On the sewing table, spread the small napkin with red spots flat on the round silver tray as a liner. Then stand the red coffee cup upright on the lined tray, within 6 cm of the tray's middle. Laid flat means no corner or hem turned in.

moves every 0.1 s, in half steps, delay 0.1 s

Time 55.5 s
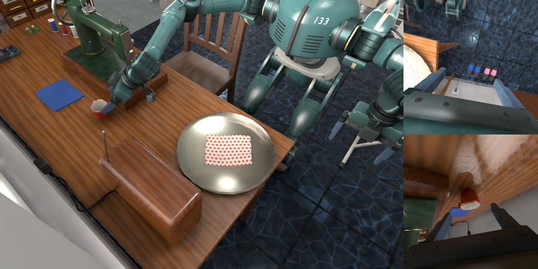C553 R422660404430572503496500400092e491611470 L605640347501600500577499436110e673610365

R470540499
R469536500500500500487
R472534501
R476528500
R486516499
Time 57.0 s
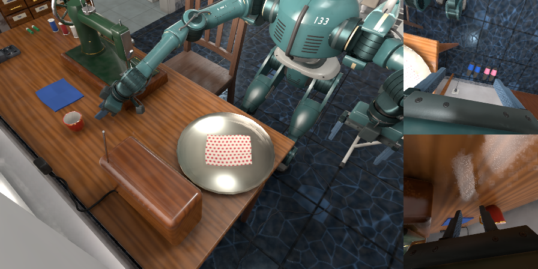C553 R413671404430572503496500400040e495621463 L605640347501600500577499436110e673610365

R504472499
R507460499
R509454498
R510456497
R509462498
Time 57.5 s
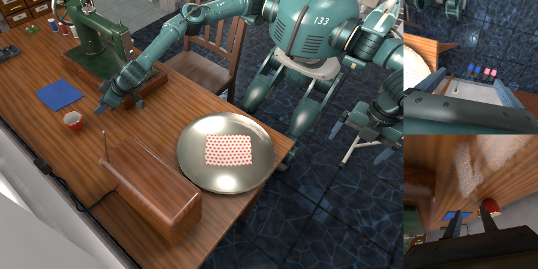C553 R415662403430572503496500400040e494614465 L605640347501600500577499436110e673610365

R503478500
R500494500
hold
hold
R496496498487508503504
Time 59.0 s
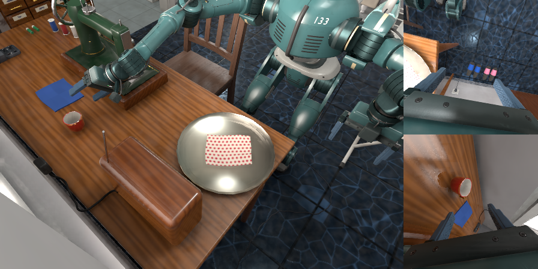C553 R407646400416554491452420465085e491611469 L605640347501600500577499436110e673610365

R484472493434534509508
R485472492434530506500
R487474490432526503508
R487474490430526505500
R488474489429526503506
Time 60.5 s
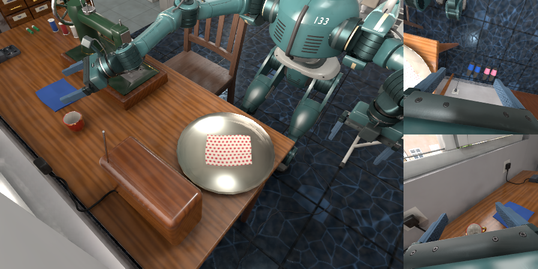C553 R400631394408532476475500597110e489614472 L605640347501600500577499436110e673610365

R500500500500500500500
hold
hold
hold
R500504500 L500504500
R500514500e502508499 L500514500e500514500
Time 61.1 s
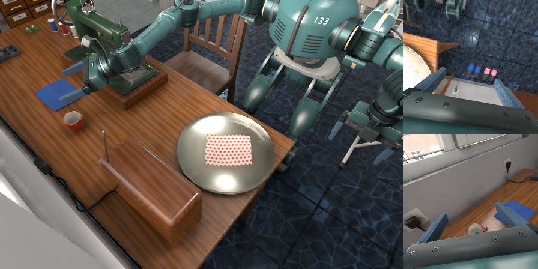C553 R400632394408532476475500597110e489614472 L605641347501600500577499436110e673610365

R500528500e502524499 L500530500e500530500
R500540500e500540500 L500542500e500544500
R500552500e500548500 L500550500e500548500
R498556501e500550500 L500556500e503550500
R500554500e500550500 L500554500e503548500
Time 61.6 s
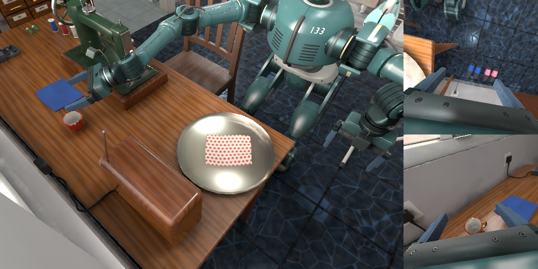C553 R400643394408532476475500597110e489625472 L605653347501600500577499436110e673621365

R500548500e500548500 L500548500e500546500
R500542500e500544500 L500542500e500544500
R500544500e500544500 L500542500e500544500
R500542500e500544500 L500542500e500544500
R500536500e500540500 L500536500e497542500
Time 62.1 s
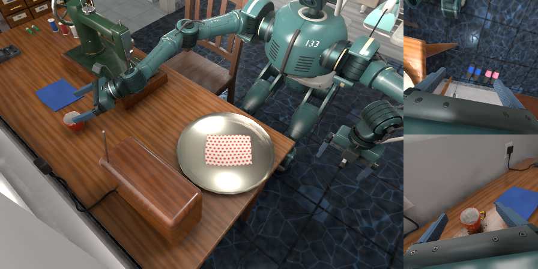C553 R400656394408532476475500597110e489637472 L605665347501600500577499436110e673634365

R500520500e500528500 L500520500e497530500
hold
hold
R500502500 L500502500
hold
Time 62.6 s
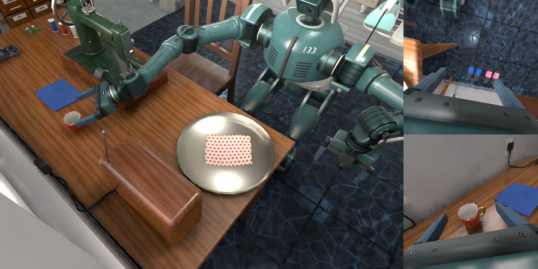C553 R400658394408532476475500597110e489641472 L605668347501600500577499436110e673637365

hold
R489508496500492503500
R476516494498484504500
R472520495498480504500
R475518492498478504495
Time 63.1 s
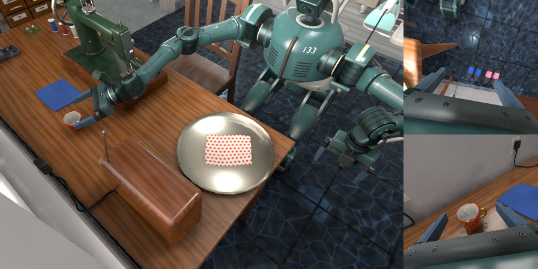C553 R396662393411529465463500593110e488643473 L605668347501600500577499436110e673637365

R479520491500484503500
R485518492500490500495
R489516491500492500495
R490516495500494500494
R495510497
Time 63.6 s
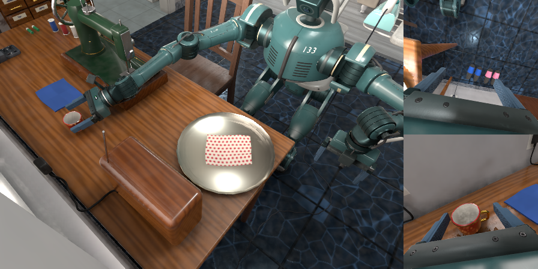C553 R392666391414528457456500590098e490647470 L605668347501600500577499436110e673637365

hold
hold
R502500499500500500495
hold
R500500500500500500495
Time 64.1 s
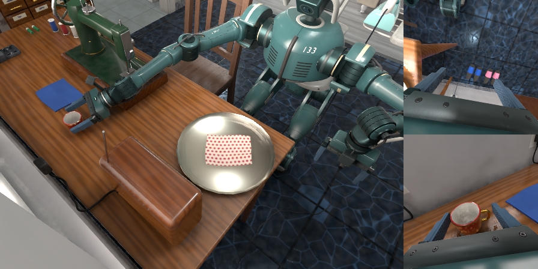C553 R392666391414528457455500589089e491647469 L605668347501600500577499436110e673637365

hold
R500500500500500500495
hold
R500500500500500500495
hold
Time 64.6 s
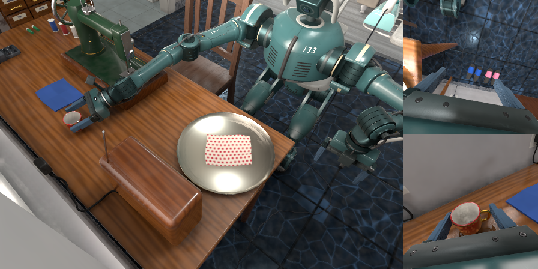C553 R392666391414528457455500589079e491647469 L605668347501600500577499436110e673637365

R500500500500500500495
hold
R500498500500500500495
R505486496500500500504
R511470491
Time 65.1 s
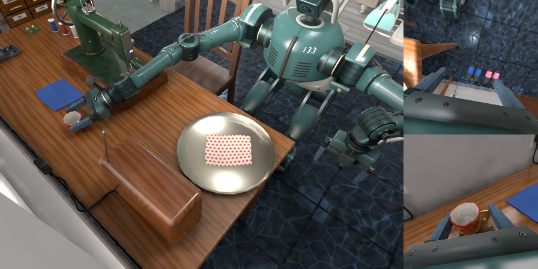C553 R393664390414528457455500589078e490647470 L605668347501600500577499436110e673637365

R520462486
R527464479
R532470475
R530474477
R520486486
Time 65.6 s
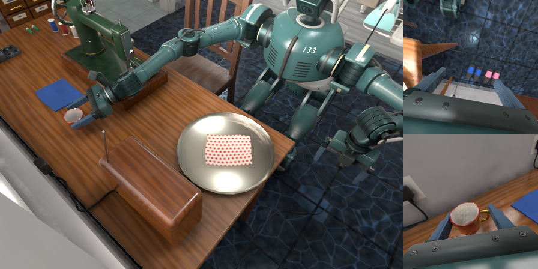C553 R399656385414528457455500589078e490642470 L605668347501600500577499436110e673637365

hold
hold
hold
R526496493500498500500
R554494486500494500500
R571492481500492500500
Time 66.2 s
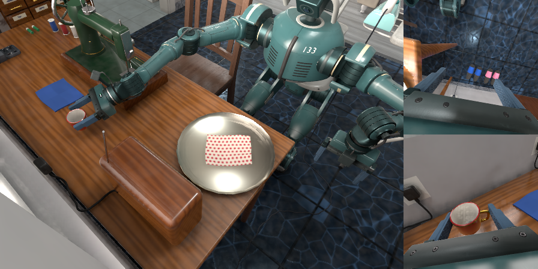C553 R404655383415528456454500589078e488640474 L605668347501600500577499436110e673637365

R577496479500492500500
R582496479500494500500e493486522
R587494481500492500500e494482518
R589496481500490500500
R591498483500488500500
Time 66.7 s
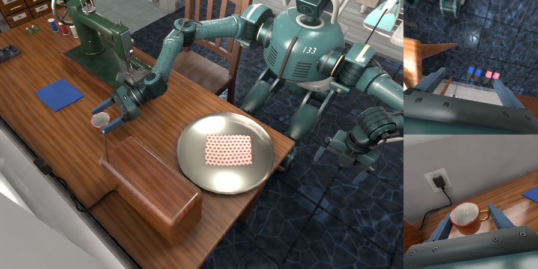C553 R429654378419528449447500584078e486637480 L605668347501600500577499436110e673638365

R592500484500486500500
R595500487500484500500
R599500486500484500500
R598500485500484500500e501488502
R598500485502484499500
